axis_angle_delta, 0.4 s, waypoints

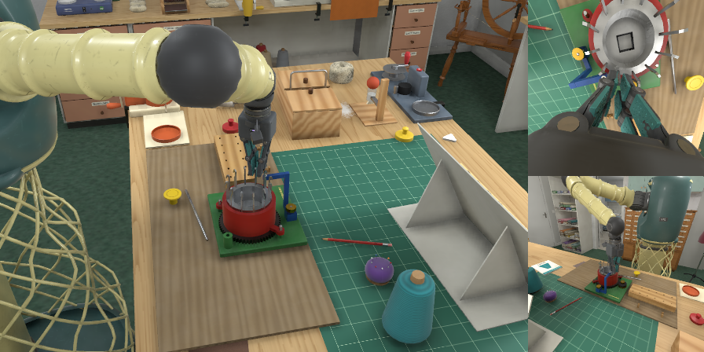R 625 -256 161, 0 0 -100, -77 64 0, 8. Base. Camera 218 -1276 919, 31 75 -58, 92 -38 0

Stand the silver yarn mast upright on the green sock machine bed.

position: -0.1 0.0 0.7; rotation: 0.61 -0.74 0.29 0.1; gripper: 1.7
base: 0.0 0.0 0.0
